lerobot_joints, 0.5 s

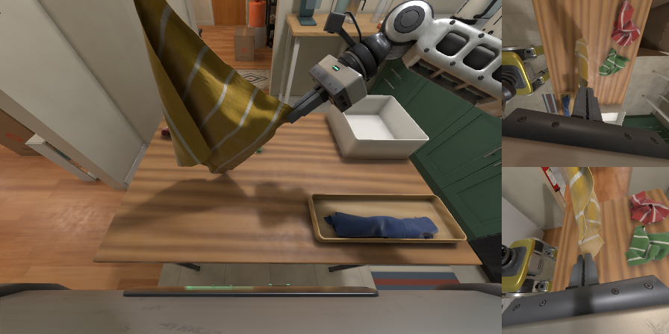R joints 77 51 -70 101 126 -73 -51, 412 -89 1112, -19 75 -64, 98 16 -10, 2. L joints 141 32 -107 85 134 -99 129, 407 131 1314, 5 -10 -99, 97 -24 7, 2. Torso joints 476. Base. Head 0 54. Camera 113 0 1339, 58 0 -81, 0 -100 0
{"right_j1.pos": 77.0, "right_j2.pos": 50.9, "right_j3.pos": -69.8, "right_j4.pos": 101.3, "right_j5.pos": 125.8, "right_j6.pos": -72.8, "right_j7.pos": -50.7, "right_grip.pos": 2, "left_j1.pos": 141.5, "left_j2.pos": 31.5, "left_j3.pos": -107.2, "left_j4.pos": 85.0, "left_j5.pos": 133.5, "left_j6.pos": -99.0, "left_j7.pos": 128.8, "left_grip.pos": 2, "t1.pos": 475.6, "forward.pos": 0.0, "left.pos": 0.0, "turn_left.pos": 0.0, "pan.pos": 0.0, "tilt.pos": 54.3}

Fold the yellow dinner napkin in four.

{"right_j1.pos": 91.4, "right_j2.pos": 52.1, "right_j3.pos": -72.0, "right_j4.pos": 105.1, "right_j5.pos": 121.6, "right_j6.pos": -81.6, "right_j7.pos": -35.7, "right_grip.pos": 3, "left_j1.pos": 140.0, "left_j2.pos": 41.0, "left_j3.pos": -108.2, "left_j4.pos": 90.5, "left_j5.pos": 136.0, "left_j6.pos": -94.9, "left_j7.pos": 134.0, "left_grip.pos": 3, "t1.pos": 475.4, "forward.pos": 0.0, "left.pos": 0.0, "turn_left.pos": 0.0, "pan.pos": 0.0, "tilt.pos": 54.3}
